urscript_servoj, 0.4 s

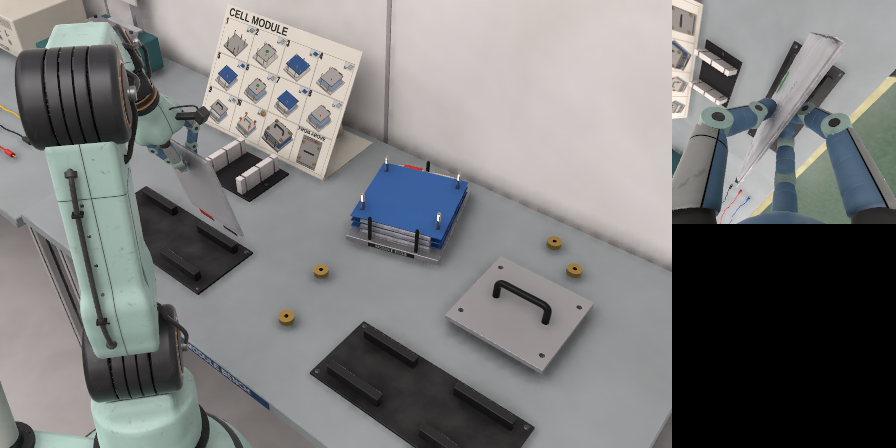R joints -21 -10 118 -24 54 -113, 375 63 266, 28 -19 -94, -78 52 -34, 4, tips 0 -16 147, 5 5 146, -5 5 147. Torso joints 255. Base. Camera -566 -376 991, 74 13 -66, 16 -99 -2
servoj([-0.3622, -0.1728, 2.0648, -0.4189, 0.9410, -1.9808])
rq_move(247)
set_thumb([0.000, -0.016, 0.147])
set_index([0.005, 0.005, 0.146])
set_middle([-0.005, 0.005, 0.147])
set_torso([0.255])
set_base([0.000, 0.000, 0.0000])

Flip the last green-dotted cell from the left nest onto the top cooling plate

servoj([-0.1089, -0.0424, 1.7899, -0.0395, 1.2128, -2.4487])
rq_move(211)
set_thumb([0.000, 0.008, 0.131])
set_index([-0.021, -0.012, 0.122])
set_middle([0.023, -0.014, 0.121])
set_base([0.000, 0.000, 0.0001])
